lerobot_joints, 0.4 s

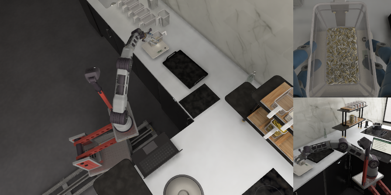R joints -59 50 55 -35 49 150, 818 667 1055, 62 18 -77, 29 -96 0, 80, tips 18 -49 147, 18 46 147, -18 45 147, -18 -47 147. Torso joints 385. Base. Camera 494 -757 2701, 3 46 -89, 94 -31 -12
{"j1.pos": -59.1, "j2.pos": 50.1, "j3.pos": 55.0, "j4.pos": -35.3, "j5.pos": 49.0, "j6.pos": 149.9, "grip.pos": 63, "thumb_x.pos": 18.4, "thumb_y.pos": -49.3, "thumb_z.pos": 147.0, "index_x.pos": 18.4, "index_y.pos": 46.5, "index_z.pos": 146.9, "middle_x.pos": -18.4, "middle_y.pos": 45.0, "middle_z.pos": 146.9, "ring_x.pos": -18.4, "ring_y.pos": -47.1, "ring_z.pos": 146.7, "t1.pos": 385.4, "forward.pos": 0.0, "left.pos": 0.0, "turn_left.pos": 0.0}

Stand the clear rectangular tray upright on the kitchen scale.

{"j1.pos": -59.0, "j2.pos": 50.0, "j3.pos": 55.2, "j4.pos": -35.3, "j5.pos": 48.8, "j6.pos": 149.9, "grip.pos": 51, "thumb_x.pos": 18.4, "thumb_y.pos": -29.9, "thumb_z.pos": 145.7, "index_x.pos": 18.4, "index_y.pos": 12.9, "index_z.pos": 140.9, "middle_x.pos": -18.4, "middle_y.pos": 13.0, "middle_z.pos": 140.9, "ring_x.pos": -18.4, "ring_y.pos": -12.6, "ring_z.pos": 140.9, "t1.pos": 385.4, "forward.pos": 0.0, "left.pos": -0.1, "turn_left.pos": 2.1}
